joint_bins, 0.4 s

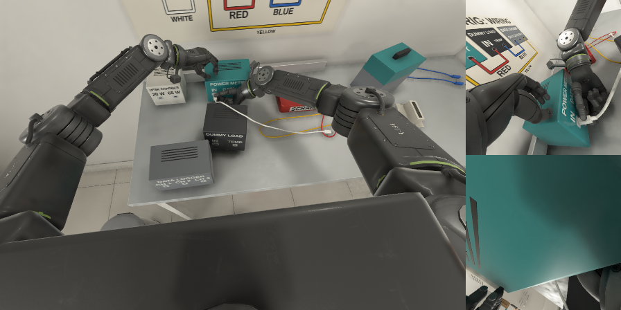R joints 64 25 -88 58 131 -41 98, 611 -8 39, 16 99 0, 5 -1 -100, 2, tips 9 31 104, 16 46 105, 2 46 104, -8 36 47, -18 35 43. L joints 64 22 -66 62 105 -43 -51, 643 3 117, 16 -36 -92, -36 85 -39, 14, tips 12 -26 104, 20 -53 105, 5 -53 105, -8 -34 55, -18 -33 50. Torso joints 731. Base. Head -7 64. Camera 109 -8 560, 43 -5 -90, -12 -99 0

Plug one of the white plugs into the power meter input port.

128 125 129 123 128 126 127 0 128 128 128 128 128 128 128 128 128 128 128 128 128 128 128 128 128 128 128 128 128 128 114 129 128 129 128 128 128 128 128 128 128 128 128 128 128 128 128 128 128 128 128 128
